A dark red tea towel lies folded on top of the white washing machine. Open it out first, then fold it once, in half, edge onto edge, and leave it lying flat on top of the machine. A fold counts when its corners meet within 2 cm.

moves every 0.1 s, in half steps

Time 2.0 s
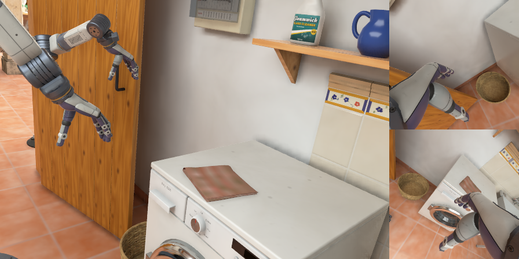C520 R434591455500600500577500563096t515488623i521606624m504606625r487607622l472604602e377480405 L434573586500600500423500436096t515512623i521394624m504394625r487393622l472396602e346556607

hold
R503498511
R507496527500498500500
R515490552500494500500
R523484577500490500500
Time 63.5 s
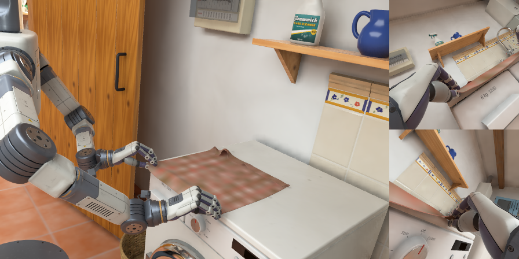C520 R529628444590542514542409506000t513538626i520553626m504550626r488547622l472549610e422580403 L478629506590543509458590495000t514462626i518450625m504451625r488454621l472451609e392621577

hold
R502498501499500504500m501491495 L505496503501500502500t505465485i501518492m500509496r500502499
R502488501498500508500 L503486503500500508500t503472489i499516493m501508496r500501500
R502470499496500514500 L503470503498500514500t502476491i498514494m501506497
R501454498497500520500 L504454501497500520500t502475490i498515494m502506497r500499500
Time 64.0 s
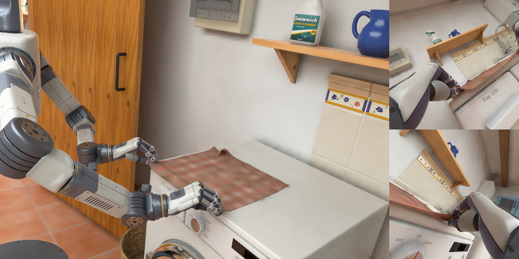C520 R529625444586549514548413508000t514539626i521552626m506550625r488547622l472549610e421576401 L479625506586549509451587495000t515458626i522449626m503452626r488456621l472451609e392621578

R499444498496500524500 L501444498498500524500t503475490
R499440498495500526500t505534485i499481492m499492496 L497440495498500524500t502479492i497514494m501506497e523478498
R499452498496500522500t504529488i499484493m499494497 L497450497499500520500t501481493i496512495m501505497e531472502
R501466498498500514500t503521493i500488496m499496498 L499466498498500514500r500499501e526474503
R500482500500500508500t503520493 L501482498498500508500e516484502
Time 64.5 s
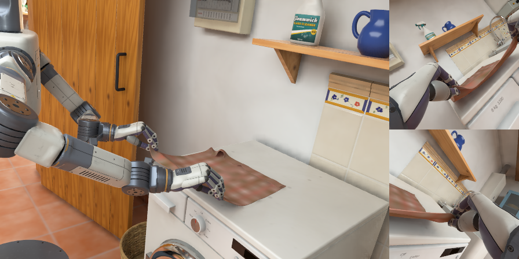C520 R528613443576564512563423510000t514539626i522553626m504550625r488547622l472549610e416563396 L478613505576564508436577493000t515458625i521448626m504452626r488455621l472451609e398616578

L501494498499500504500
hold
Ri498489496
hold
hold
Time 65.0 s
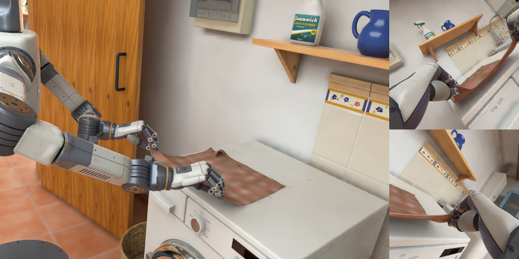C520 R528613443576564512563423510000t514539626i522552626m504550625r488547622l472549610e416562396 L478613505576565508436576493000t515458625i521448626m504452626r488454621l472451609e399615578

hold
R501490502 L503488503501502498500e508492508
R507476506501500496500 L507474506501502496500e519480515
R511454511500500492500 L511456511500504492500e529464524
R517438515501500490500 L516440517499506489500e538450535
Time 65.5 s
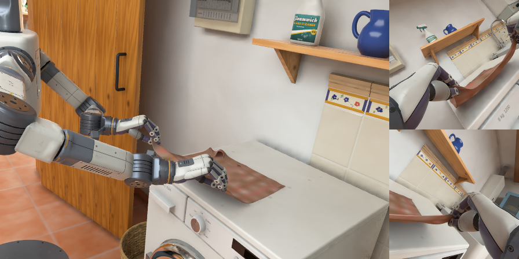C520 R530606445578561512561421509000t514539626i522552626m504550625r488547622l472549610e416562396 L480606507579561506439579495000t515458626i521448626m504452626r488454621l472451609e402611581

R520420518502502486500 L521422522499506487500e542440543
R523410521502502484500 L523410523500508485500e544430545
R527404524502502484500 L525404523500510484500e539424546
R527404524502502484500 L526402526500510484500e537416547
R525404523503502482500 L526404526500508484500e530418543
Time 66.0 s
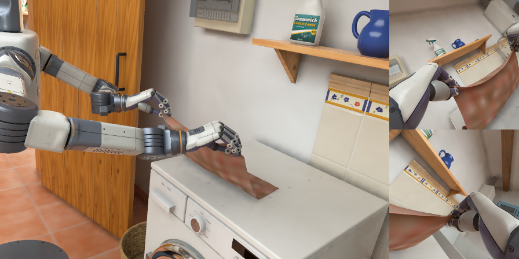C520 R537582451586550512549413507000t514539626i522552626m504550625r488547622l472549610e417561396 L487582513587550500450587499000t515458626i521448626m504452626r488454621l472451609e413593593

R527404524503502482500 L526404526500508484500e526414542
R529406524502502484500 L528408526500508484500e519418538
R533408530502502486500 L533408530500508485500e510428538
R539412533501500490500 L540414536501506490500e503444534
R545420539502500492500 L545418539500504492500e500454529
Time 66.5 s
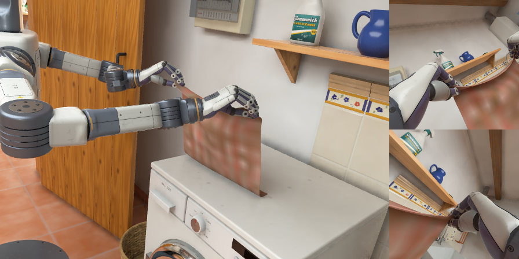C520 R546558458591539511539408505000t514539626i522552626m504550625r488547622l472549610e425565401 L496558520592539494461592502000t515458626i521449626m504452626r488454621l472451609e417573603

R553424543 L553424543e500456525
R557426549t503522492i498488495 L560426547e498456524
R559428549 L561428550e500452516
R559430551t503525490i498486494m501494497 L559430551t502478492i499514494m500506497r500501499
R559438549t504528489i498484494m501493497 L557438551t502475490i499516494m500507497
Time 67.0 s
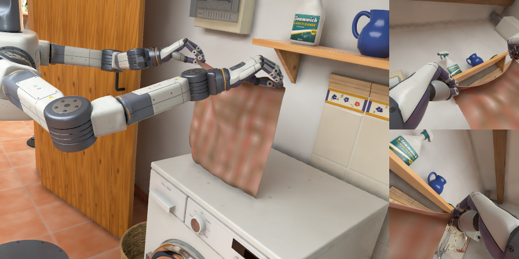C520 R561539471592538512538407504000t514540626i521553626m504550625r488547622l472549610e441566415 L511539533592538494462592502000t516458626i522449626m504452626r488455621l472451609e417561608

R559446549t504530487i498483493m501492496 L559446549t503472488i498517492m501508496r500501499
R561462550t505533485i499481492 L561460550t502469486i495518492m501508495e500472506
R559476549t506536483i501479491m501491496 L559476549t502466484i493518492m501509495r500501500
R559490549m501491495 L559490549t504466483i496521490
R559500549 L559500549
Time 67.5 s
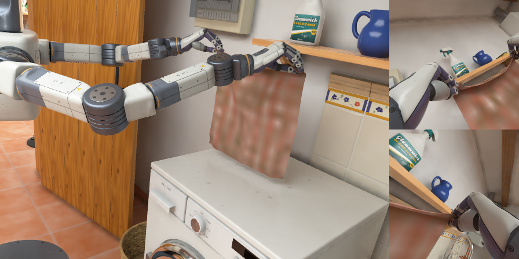C520 R577531484592538512538407504000t514539626i520553626m506550626r488547622l472549610e455562435 L527531546592538494462592502000t515457625i522449626m502453625r488456620l472451609e417555608

R560506547 L559506549e502498492
R560504547 L559508549t503469486i497519491m503508496e506494487
R553504543 L551504543t502473489i497517493m502506497
R542504536 L543504534t503470487i497519492m502508496
R529504524t505533485i499481492m499491496 L531504525t503472488i498518492m499508496
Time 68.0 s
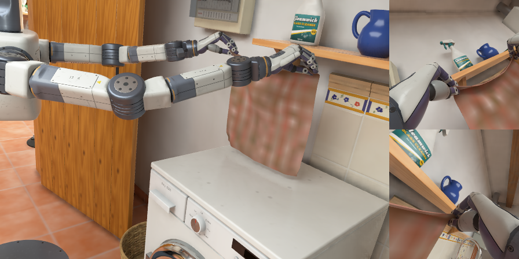C520 R591532495592538512538407504000t514539626i520553626m506551626r488547622l472549610e463559459 L541533557592538494462592502000t515456625i520449626m505453626r488456620l472451609e418555604

R519504513t504530487i499483493m499492496 L521502516t502480492i500514494m500505497r500499500
R511502507t503522492i499488495m499494497 L509500506t502482493i499512495
Rt503519493i497491496
Lr500499501
Lm501505498
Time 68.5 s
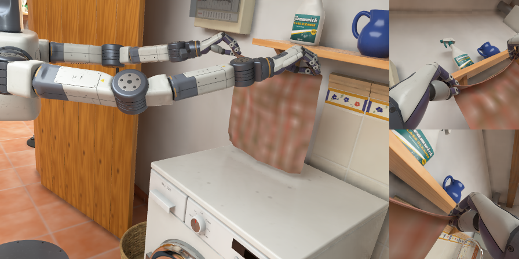C520 R593533496592538512537407504000t513541625i523550625m504552626r488547622l472549610e463558467 L542533558592538494462593502000t516456625i523448626m504453625r488455621l472451609e419555603

hold
hold
hold
hold
hold
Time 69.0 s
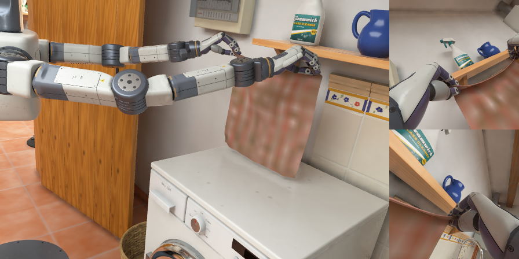C520 R593533496592538512537407504000t513541625i523550625m504552626r488547622l472549610e463558467 L542533558592538494462593502000t516457625i523448626m504453626r488455621l472451609e419555603

hold
hold
hold
hold
hold
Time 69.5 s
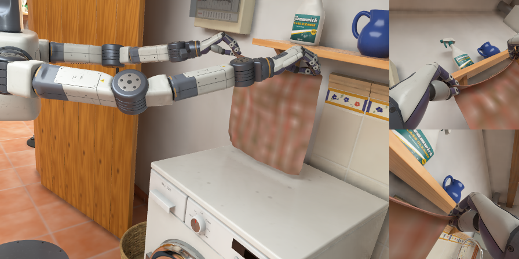C520 R593533496592538512537407504000t513541625i523550625m504552626r488547622l472549610e463558467 L542533558592538494462593502000t516457625i523448626m504453626r488455621l472451609e419555603

hold
hold
hold
hold
hold
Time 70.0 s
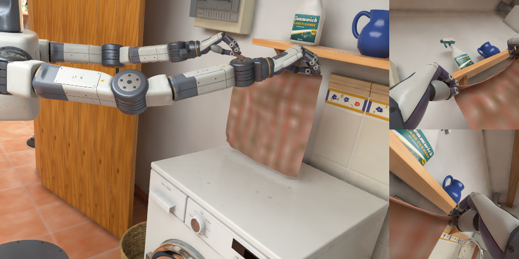C520 R593533496592538512537407504000t513541625i523550625m504552626r488547622l472549610e463558467 L542533558592538494462593502000t516457625i523448626m504453626r488455621l472451609e419555603

hold
hold
hold
hold
hold
